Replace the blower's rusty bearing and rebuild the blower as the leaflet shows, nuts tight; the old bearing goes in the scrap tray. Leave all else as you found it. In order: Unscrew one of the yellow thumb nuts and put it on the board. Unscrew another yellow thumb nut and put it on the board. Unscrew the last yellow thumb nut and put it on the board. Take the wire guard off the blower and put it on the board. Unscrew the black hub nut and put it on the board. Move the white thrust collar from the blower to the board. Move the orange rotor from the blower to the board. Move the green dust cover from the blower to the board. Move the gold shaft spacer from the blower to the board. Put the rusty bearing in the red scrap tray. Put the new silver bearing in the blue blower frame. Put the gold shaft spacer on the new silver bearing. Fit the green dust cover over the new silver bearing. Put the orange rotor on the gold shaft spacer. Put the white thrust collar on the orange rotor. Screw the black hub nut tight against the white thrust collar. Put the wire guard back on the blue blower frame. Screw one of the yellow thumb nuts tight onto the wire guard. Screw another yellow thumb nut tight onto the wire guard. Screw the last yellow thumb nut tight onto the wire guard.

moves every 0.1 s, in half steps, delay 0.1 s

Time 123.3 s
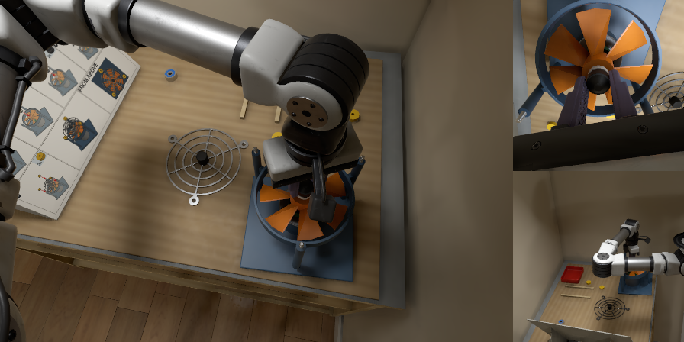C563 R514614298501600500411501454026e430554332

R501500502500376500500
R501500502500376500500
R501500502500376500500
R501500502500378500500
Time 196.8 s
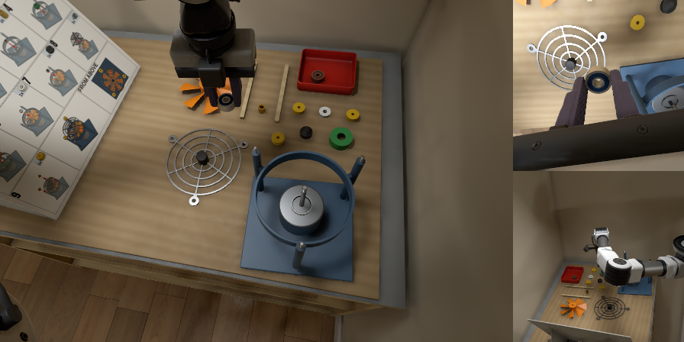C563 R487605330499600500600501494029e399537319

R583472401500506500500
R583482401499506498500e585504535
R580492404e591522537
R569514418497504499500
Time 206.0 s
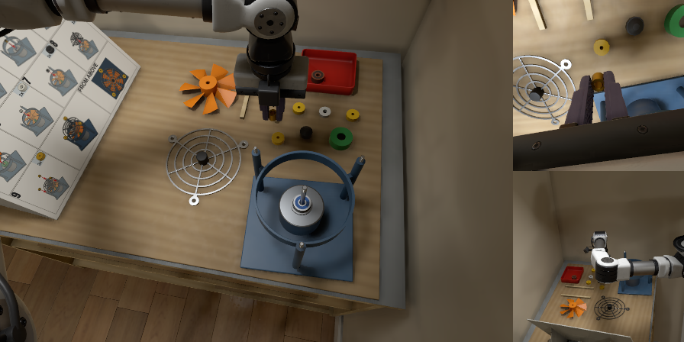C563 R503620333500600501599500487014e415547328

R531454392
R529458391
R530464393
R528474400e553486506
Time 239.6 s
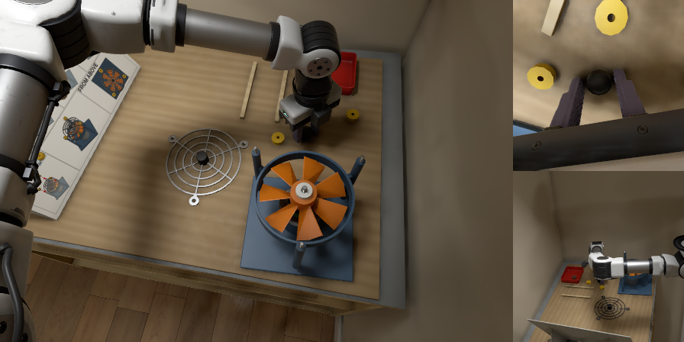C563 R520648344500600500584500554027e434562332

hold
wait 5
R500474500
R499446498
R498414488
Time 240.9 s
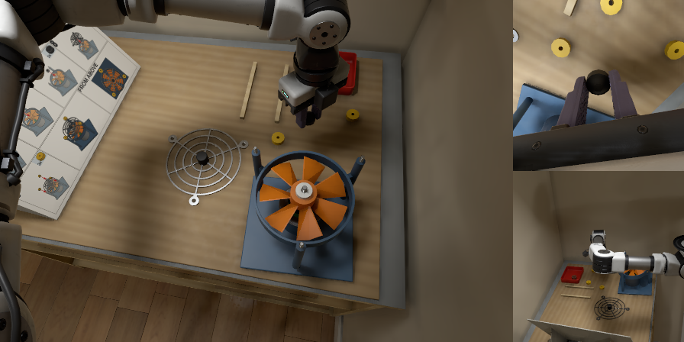C563 R519625338500600501584499554026e429547330

R487430403499498503500e484458489
R485448391
R485460385
R487472384
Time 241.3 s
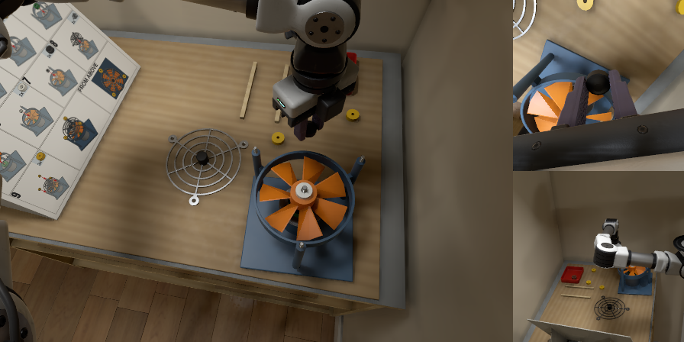C563 R516612318500600501583500555026e427538328

R490486394498498501500
R494502420
R496516451
R499514477
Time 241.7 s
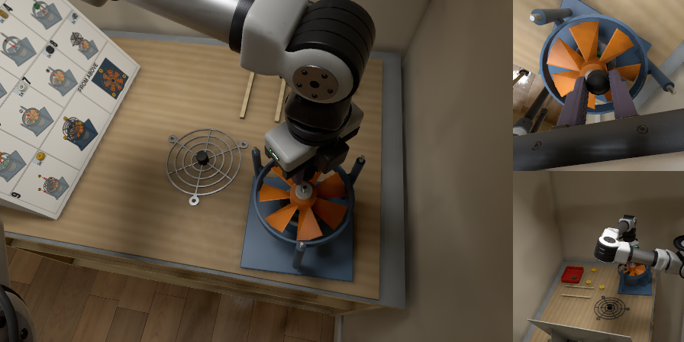C563 R514609299499600501583500556026e430535327

hold
hold
hold
R501502502
R501504502
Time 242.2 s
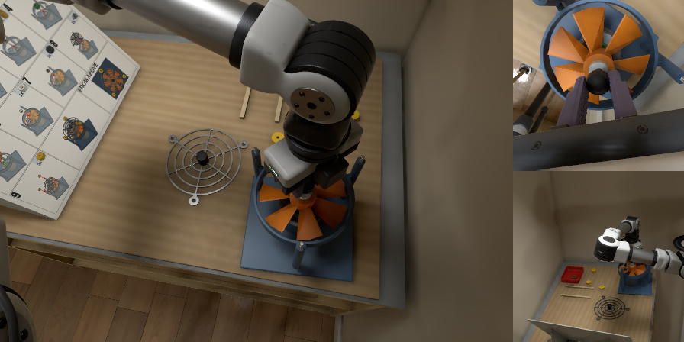C563 R514611297499600500583501556026e430535327

R501506502
R500508500
R500510500
R500512500
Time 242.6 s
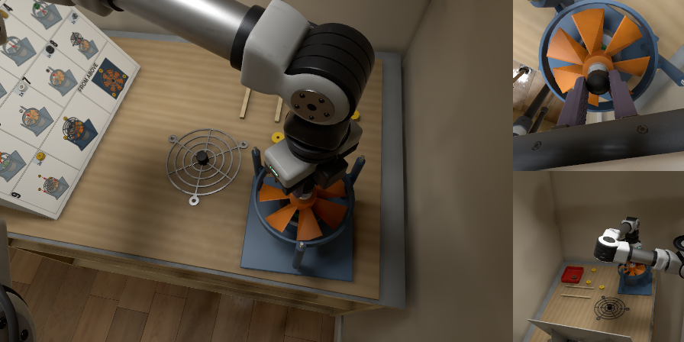C563 R514612298499600500583501556026e430536328

hold
R500506500
hold
hold
R498502501500548500500
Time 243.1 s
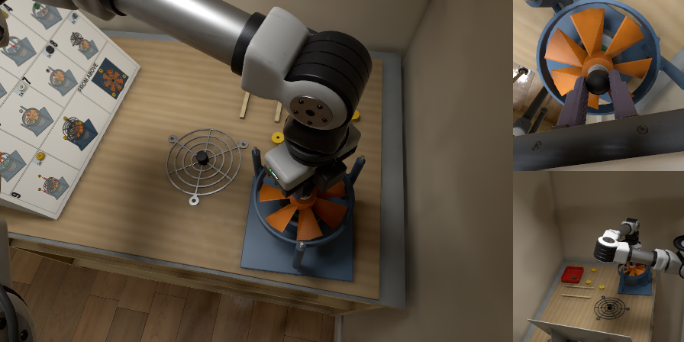C563 R514614298499600500583500556026e431537328

R499502503500596500500
R499502503500624500500
R501502502500626500500e497536509
R501502502500626500500
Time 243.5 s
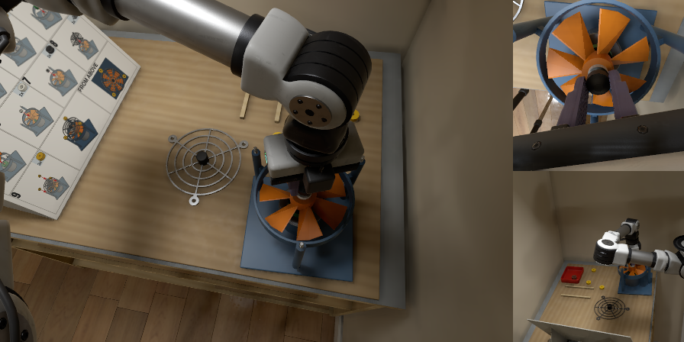C563 R514614298500600500600500495026e430542329

R501502502500624500500
R501502502500624500500
R501502502500626500500
R501502502500626500500
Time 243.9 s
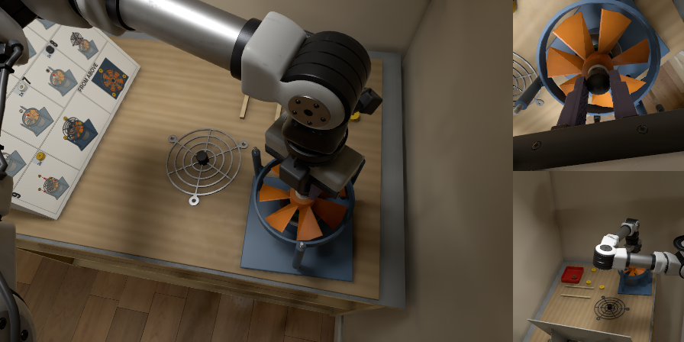C563 R514614298500600500561500421026e430547330

R501502502500626500500
R501502502500626500500
R501502502500626500500
R501502502500626500500e499526504
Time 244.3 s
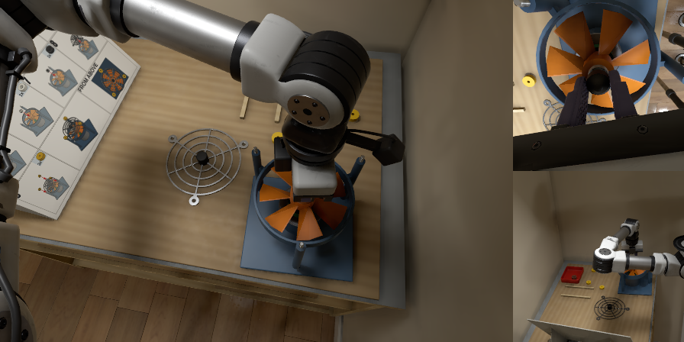C563 R514614298500600500478500402026e429551331

R501502502500626500500
R501502502500624500500
R500500500500624500500
R500500500500624500500
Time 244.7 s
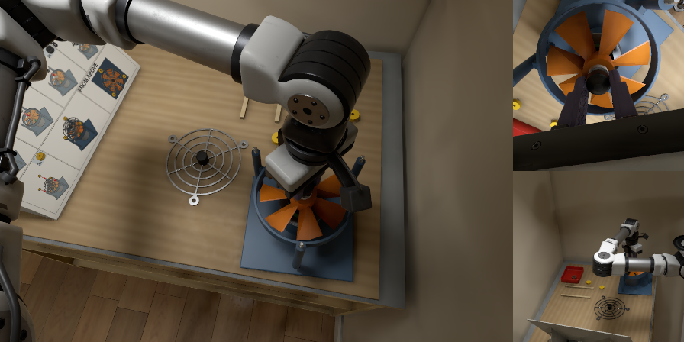C563 R514614298500600500411500454026e430555332

R500500500500626500500
R500500500500624500500e501520502
R500500500500624500500
R500500500500624500500
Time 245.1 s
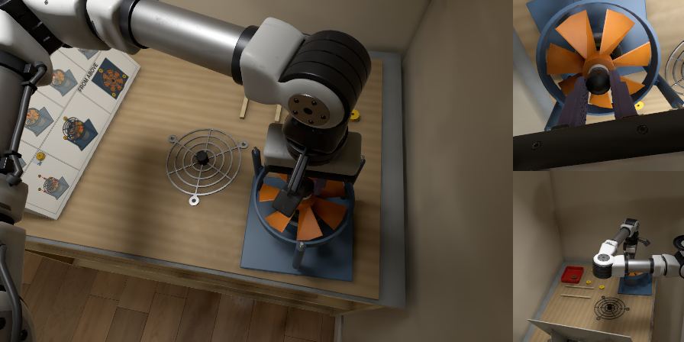C563 R514614298500600500407501538026e430558332

R500500500500626500500
R500500500500624500500
R498500501500616500514
R498500501500576500509
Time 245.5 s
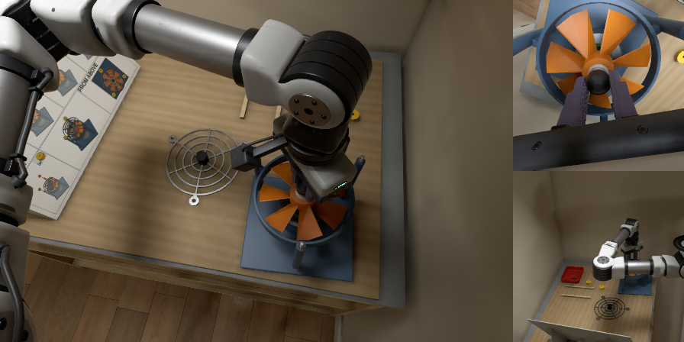C563 R514614298500600499469501595026e430560332

R498500501500532500500
hold
R500500500500492500500
R502500499500452500500e498500501
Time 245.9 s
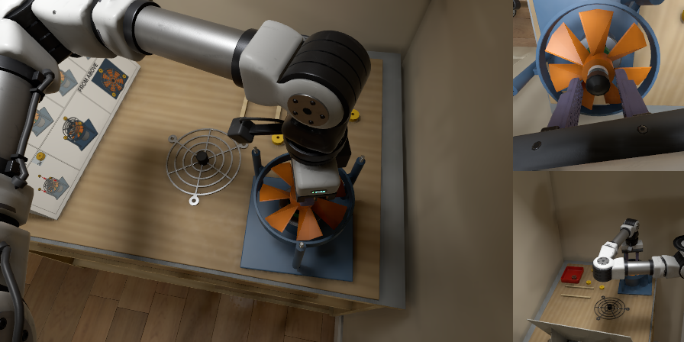C563 R514614298500600500492500600035e430561332

R502500499500408500500
R500500500500380500500
R500498500500376500500e500490500
R500500500500376500500
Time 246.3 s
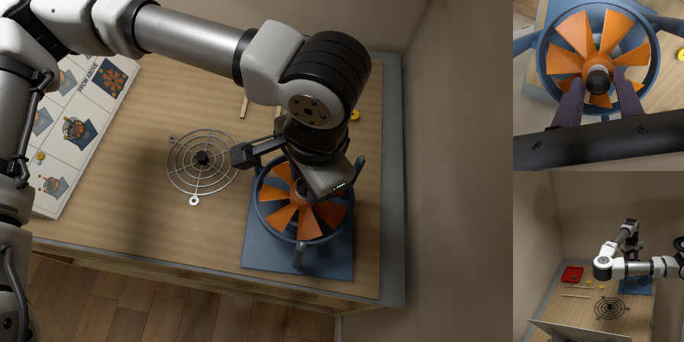C563 R514614298500600500434500575035e430559332

R500502500500376500500
R498502501500374500500
R498500501500374500500
R500500500500376500500
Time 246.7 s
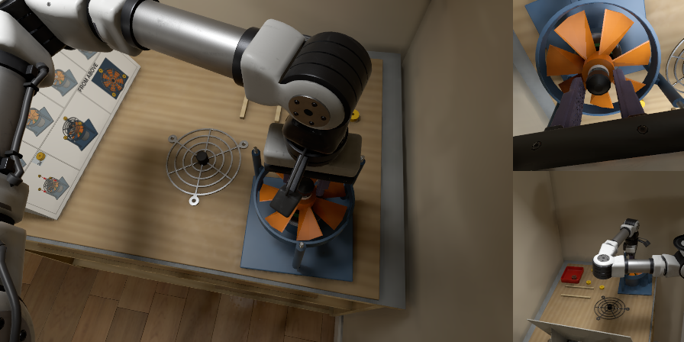C563 R514614298500600500400500498035e430556332

R500500500500376500500
R500500500500376500500
R500500500499374498500e497488497
R500500500500374500500
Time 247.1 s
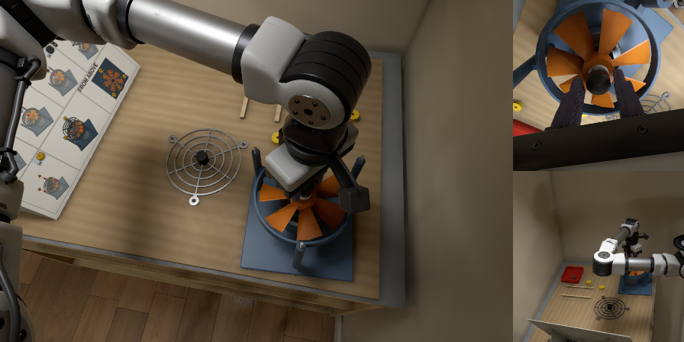C563 R514614298500600500437500422035e430552331

R500500500500376500500
R500498500500376500500
R500500500500376500500e495480497
R500500500500376500500
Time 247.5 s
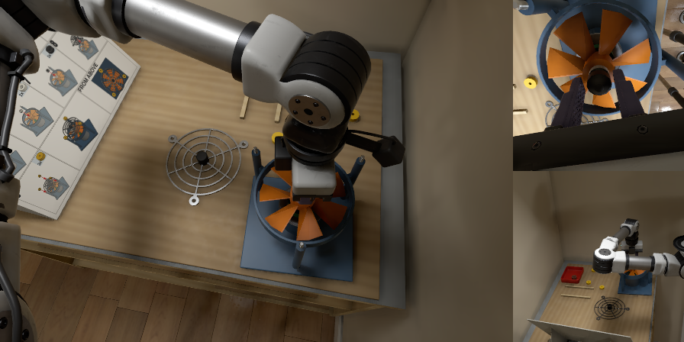C563 R513614298500600500519500402035e429548331

R500500500500376500500
R500500500500374500500e499478496
R500500500500374500500
R500500500500376500500
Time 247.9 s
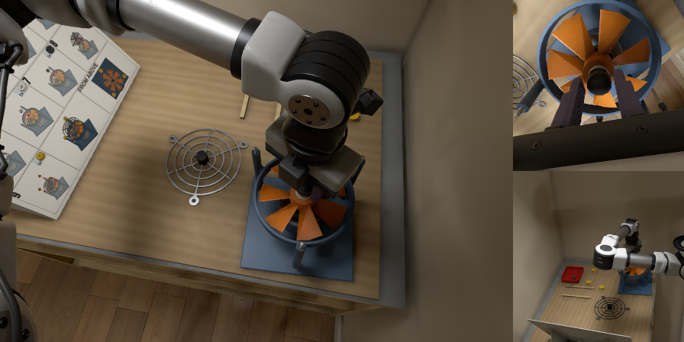C563 R514614298500600500588500452035e430544330

R500498500500376500500e502474493
R500498500500376500500
R500500500500382500465
R500500500500424500500
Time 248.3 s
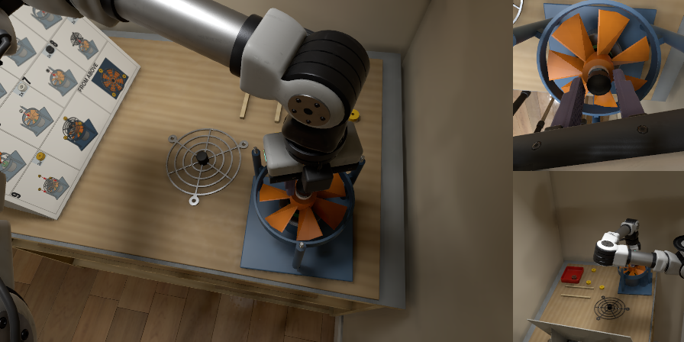C563 R514614298500600500593500536035e430538328

R500500500500468500500
hold
hold
hold
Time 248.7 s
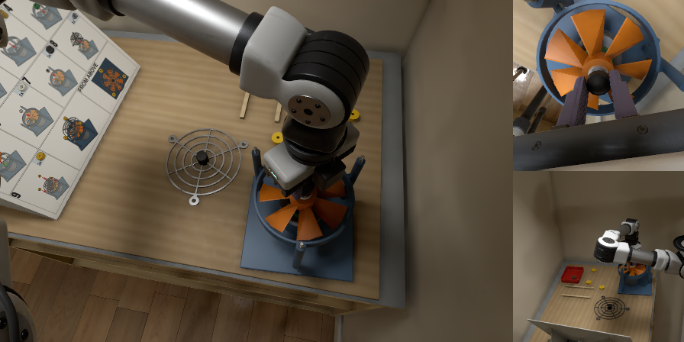C563 R514614298500600500582500557026e430537328

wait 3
R500500500500550500500
R500500500500598500500e499530509
R500500500500622500500
R500500500500624500500
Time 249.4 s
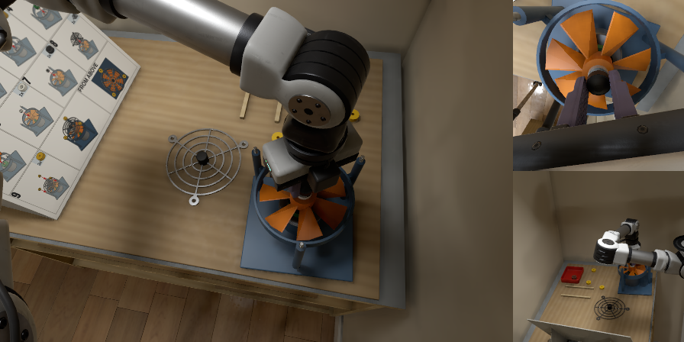C563 R514614298500600500598500517026e430541329

R500500500500624500500
R499500498500624500500
R500500500500624500500
R500500500500626500500
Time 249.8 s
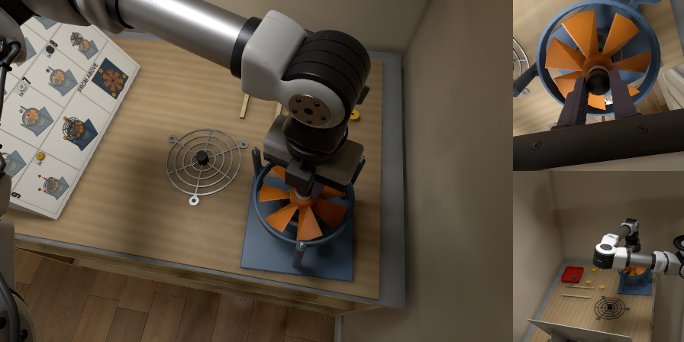C563 R514614298500600500577500436026e430546330

R500500500500626500500e497526505
R498500501500626500500
R498500501500624500500
R498500501500624500500
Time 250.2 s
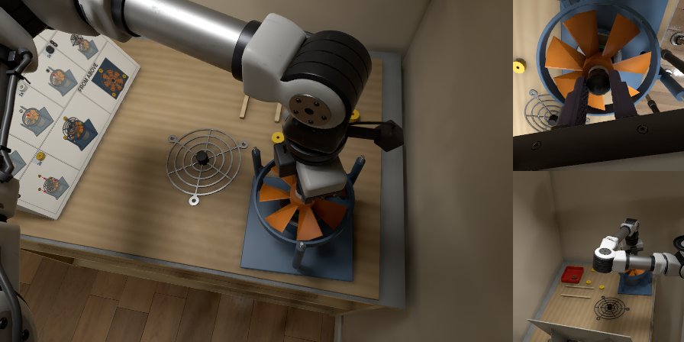C563 R514614298500600500489500401026e430551331

R498500501500624500500
R498500501500626500500
R498500501500626500500
R499500503500624500500
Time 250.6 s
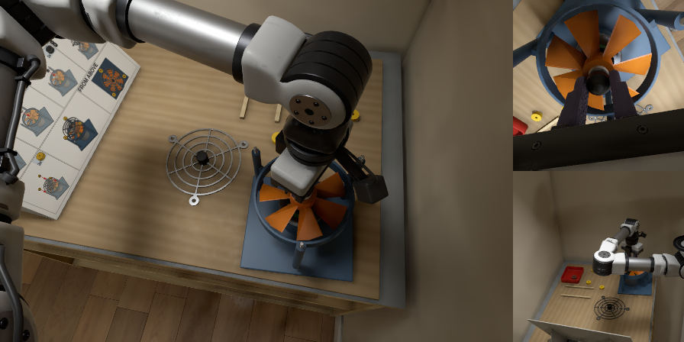C563 R514614298500600500423500436026e430554332

R499500503500624500500
R499500503499624498500
R499500503499624498500e496522501
R499500503500624500500
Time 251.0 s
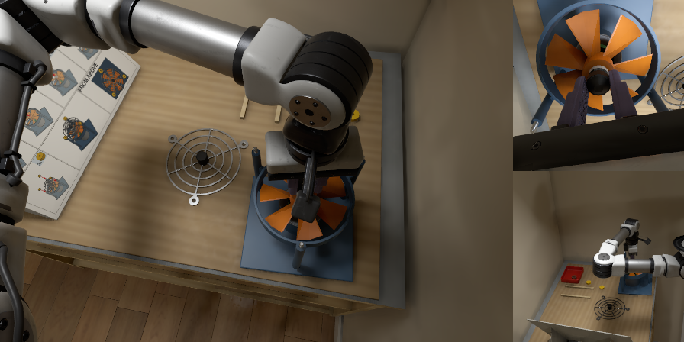C563 R514614298500600499401500517026e430558332

R499500503502626499500
R499500503499626498500
R499500503500624500500
R499500503500616500514
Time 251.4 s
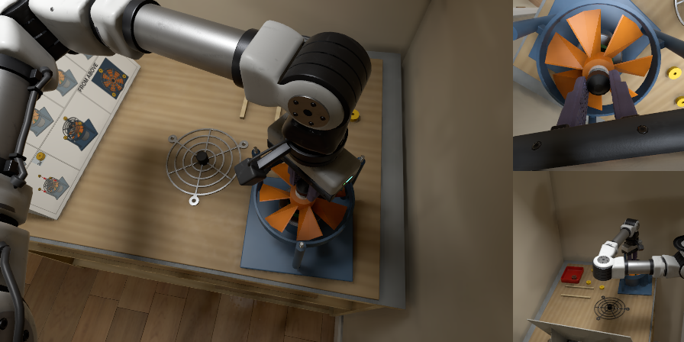C563 R514614298500600499450501587026e430560332

R501498502500576500509
R501498502500532500500
hold
R500500500500492500500
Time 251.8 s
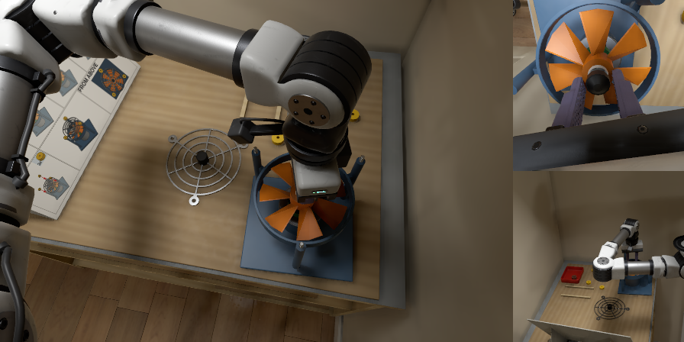C563 R514614298500600500493500600040e430561332

R500502500500450500500e498504501
R500502500500406500500
R500500500500380500500
R499498498500374500500
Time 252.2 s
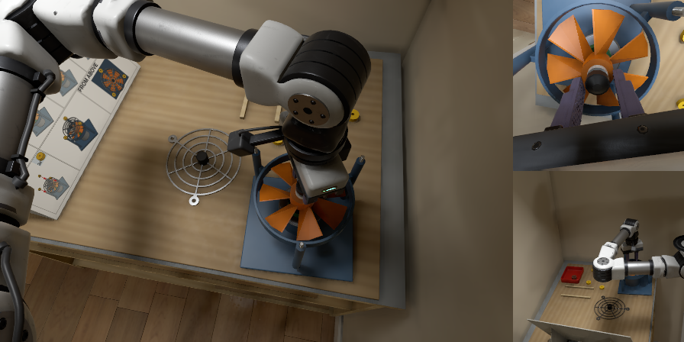C563 R514614298500600500452500588035e430560332

R499500498500374500500
R500500500500374500500e496488499
R501500502500374500500
R500500500500374500500
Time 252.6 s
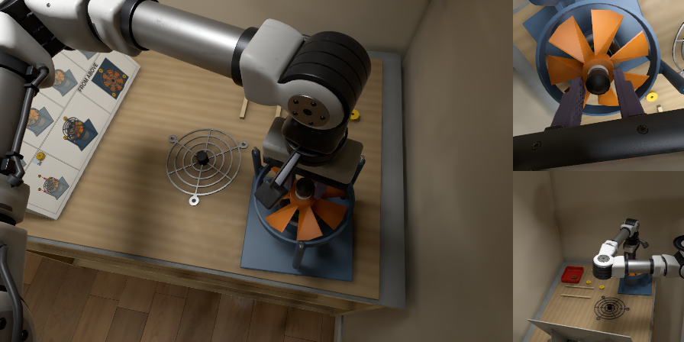C563 R514614298500600500402500519035e430557332

R500500500500376500500e500490500
R500500500500376500500
R500500500500374500500
R500502500500374500500
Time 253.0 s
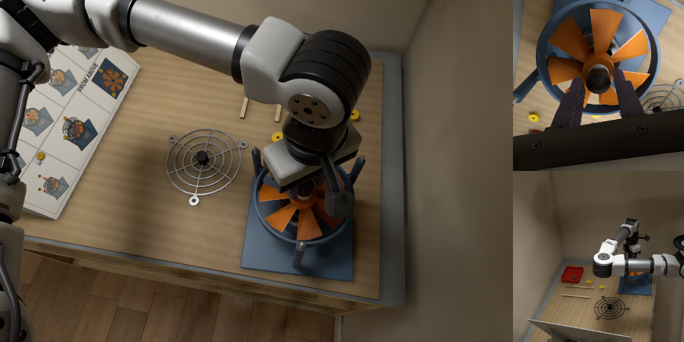C563 R514614298500600500423500437035e430554332

R500500500500374500500
R500500500500374500500
R500500500500374500500
R500500500502376499500
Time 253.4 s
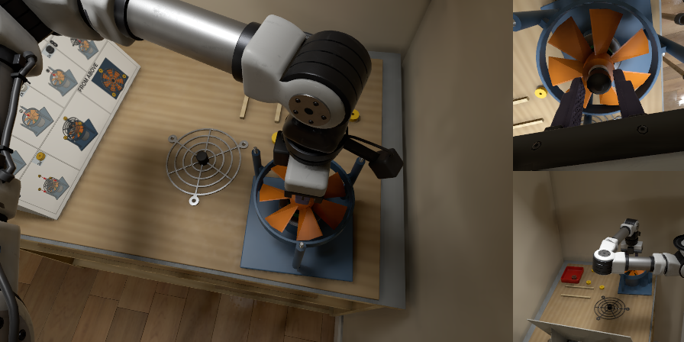C563 R514614298500600500511500401035e430550331

R500498500502376499500
R499500498500374500500
R500500500499374498500e496482495
R501500502499374498500
